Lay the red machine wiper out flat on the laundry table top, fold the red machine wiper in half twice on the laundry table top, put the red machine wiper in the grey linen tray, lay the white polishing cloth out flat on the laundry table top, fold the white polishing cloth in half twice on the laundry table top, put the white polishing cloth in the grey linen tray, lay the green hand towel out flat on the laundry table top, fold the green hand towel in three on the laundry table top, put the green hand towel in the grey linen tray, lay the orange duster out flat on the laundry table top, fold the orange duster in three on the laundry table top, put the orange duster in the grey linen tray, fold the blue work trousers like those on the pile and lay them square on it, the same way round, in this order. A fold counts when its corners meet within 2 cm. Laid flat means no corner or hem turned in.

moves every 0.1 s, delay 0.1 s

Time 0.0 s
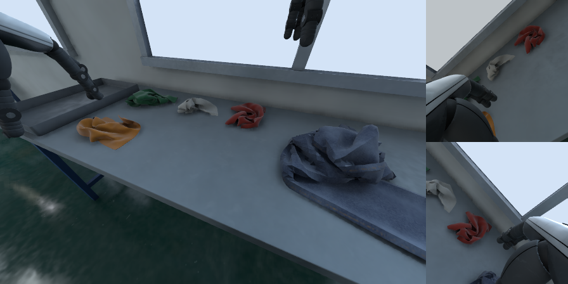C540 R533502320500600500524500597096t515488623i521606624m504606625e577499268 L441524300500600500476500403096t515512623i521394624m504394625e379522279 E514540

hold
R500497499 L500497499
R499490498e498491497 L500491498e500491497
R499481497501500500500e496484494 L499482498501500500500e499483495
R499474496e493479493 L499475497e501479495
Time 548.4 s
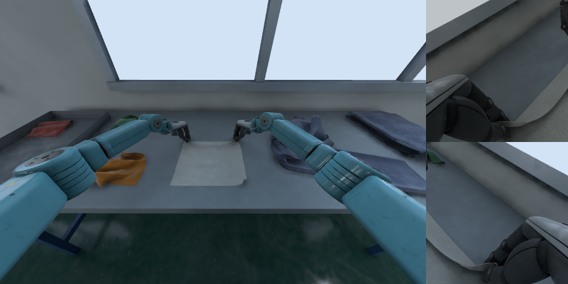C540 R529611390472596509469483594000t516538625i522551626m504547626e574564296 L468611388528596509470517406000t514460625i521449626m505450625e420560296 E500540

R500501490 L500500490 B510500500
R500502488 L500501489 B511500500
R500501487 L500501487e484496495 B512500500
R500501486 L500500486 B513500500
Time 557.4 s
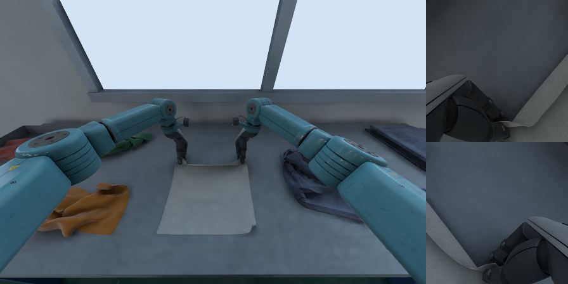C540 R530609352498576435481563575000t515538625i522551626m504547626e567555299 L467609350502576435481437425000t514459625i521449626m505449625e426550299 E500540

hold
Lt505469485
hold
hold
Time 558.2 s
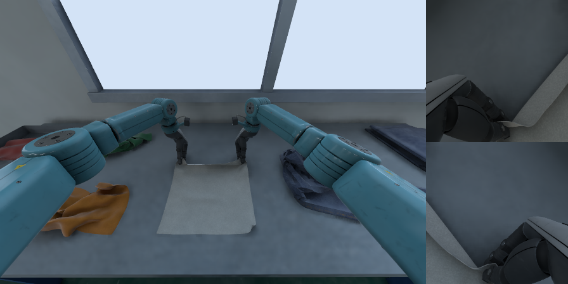C540 R530609352499576435481564574000t515538625i522551626m504547626e564554300 L467609350502576435482436425000t514459625i521449626m505449625e428550299 E500540

L500500500
L500500500499500500500
hold
hold
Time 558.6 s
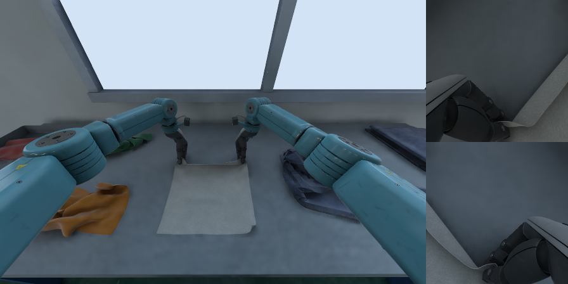C540 R530609352499576435481564574000t515538625i522551626m504547626e564554300 L467609350502575434482436426000t514459625i521449626m505449625e429550299 E500540

hold
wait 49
R501500500498505505500 L499500500499495496500
R502499500497510509500 L498500501498490491500
R503499500497512511500 L497499501497487489500
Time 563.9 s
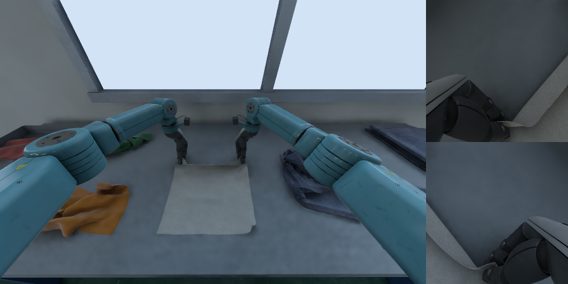C540 R530609352496575434481564574000t515538625i522551626m504547626e565555300 L467609350505575434482436426000t514459625i521449626m505449625e428550299 E500540

R502499500497512511500 L498499500497487489500
R502500500497512512500 L498499500497488489500
R502500501497512511500 L498500500497488488500e482505494
R503501501497513511500 L498500500497487489500e481506493
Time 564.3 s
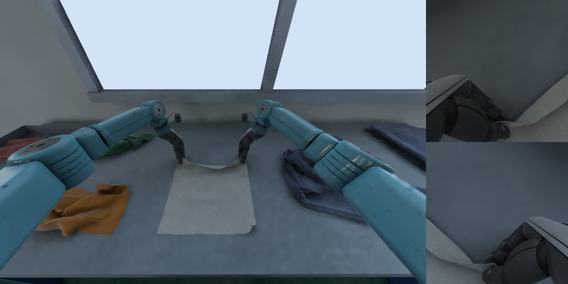C540 R530608352469569434484565574000t515538625i522551626m504547626e574559297 L467608350531569434486435425000t514459625i522449626m505450625e419554297 E500540

R502500500497513511500 L498500500497488489500e481508492
R502501499497512511500 L498500499497488489500
R501500500497512512500e519510491 L498500500497488489500
R501500499497512512500 L498500499497487488500
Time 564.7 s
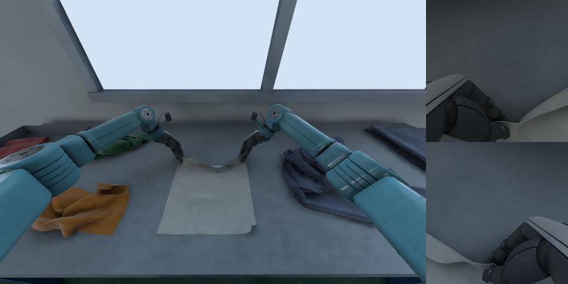C540 R530608352448559439487566574000t515538625i522551626m504547626e582564294 L467608350553559439489434426000t514459625i522449626m505450625e411557293 E500540

R502501499497512510500 L498501499497488489500
R502501500498508506500 L498501499498493493500
R501500500499503503500
hold
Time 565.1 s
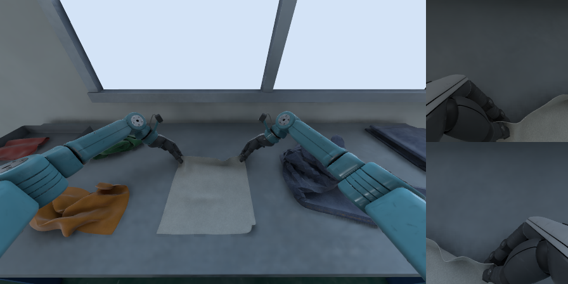C540 R530608352433550445490567574000t515538625i522551626m504547626e586568291 L467608350568550446490433427000t514459625i521449626m505450625e407561290 E500540

R500500500
hold
hold
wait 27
R500502500496500499500 L500502502496499501500
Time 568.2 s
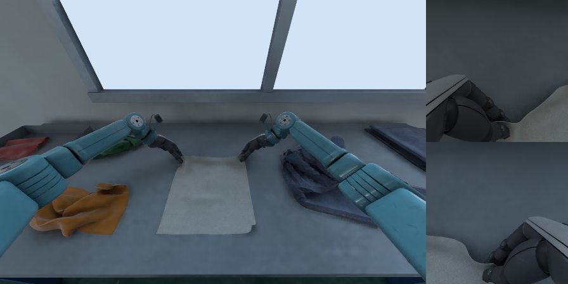C540 R530608352433550445489567573000t515538625i522551626m504547626e586568291 L467608350568550445490433426000t514459625i521449626m505450625e407561290 E500540

R500504500492500499500 L501504503493499501500
R500505501491500499500 L501505503491500501500
R501504500492500499500t503531485 L500505502491501501500
R501500498495500499500t502524490i498485494m500495496 L500501500494500501500t504478490i498515493m499505496
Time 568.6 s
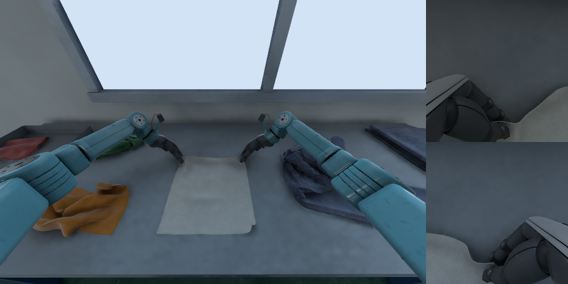C540 R530609352433545440490574566000t515538625i522551626m504547626e580565294 L467609351567545441491426434000t514459625i522449626m505450625e415560294 E500540

R501498498t501513496i499494497m500500498 L500499498t502490496i499506497m500501498
R501497498t500499499i499506499m500510500 L499498496t501505499i500494499m499492500
R500497497t500503499i498503500m500505500 L499498496t501501500i500498500m500497501
R500497497t500496499i498507498m500509500 L500497497t502507500i500492500m499492501
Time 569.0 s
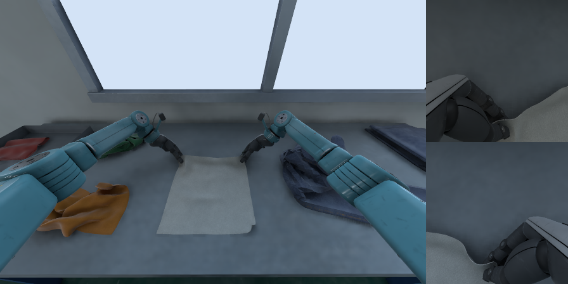C540 R530609351434543439491576564000t515540625i523552626m504550625e580565294 L467608351567543440492424436000t514459624i521447625m505447625e415560294 E500540

R502498497t500497500i498504499 L499498498t501504500i500496500m499495500
R506498499501500501500t500492501i499507500m500509501 L495498500502500499500t500509500i500492500m500491500
R511500502503500501500t500496501i500503501 L489499503503499499500t500502500i500498500m500496500
R513500504504501502500t500492500i501507500m501510500 L486500504504499498500t500506500i500494500m500491500
